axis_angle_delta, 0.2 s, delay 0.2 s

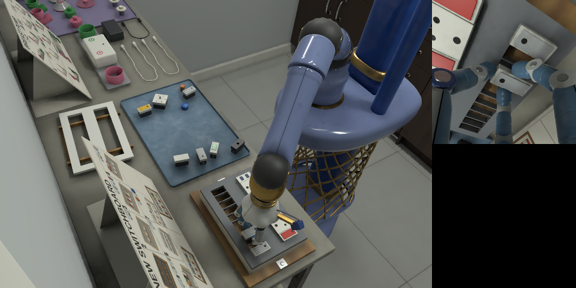R 531 321 74, -2 -4 -100, 100 -1 -2, 22, tips 0 -18 145, 16 10 146, -18 10 146. Base. Camera 891 678 927, -36 -57 -74, -87 49 5

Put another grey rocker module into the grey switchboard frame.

position: -0.1 0.0 0.1; gripper: 2.9; thumb: 0.0 -0.4 0.0; index: 0.4 0.2 0.0; middle: -0.3 0.1 0.0
base: 0.0 0.0 0.0
